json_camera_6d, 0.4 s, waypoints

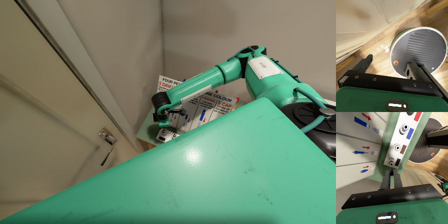R -24 69 731, 0 50 87, 13 86 -50, 11. L -295 590 785, 0 49 87, 90 -38 22, 110. Base. Head -26 60. Camera 1620, 0 -50 -87
{"right": {"position": [-0.024, 0.069, 0.731], "rotation": [0.991, -0.114, 0.062, 0.130, 0.859, -0.496], "gripper": 0.011}, "left": {"position": [-0.295, 0.590, 0.785], "rotation": [-0.434, -0.783, 0.445, 0.901, -0.377, 0.216], "gripper": 0.110}, "base": [0.000, 0.000, 0.000], "head": [-0.450, 1.050]}

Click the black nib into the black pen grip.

{"right": {"position": [-0.023, 0.071, 0.735], "rotation": [0.990, -0.122, 0.073, 0.142, 0.859, -0.493], "gripper": 0.000}, "left": {"position": [-0.294, 0.590, 0.784], "rotation": [-0.435, -0.782, 0.447, 0.900, -0.377, 0.217], "gripper": 0.110}, "base": [0.000, 0.000, 0.000], "head": [-0.450, 1.050]}
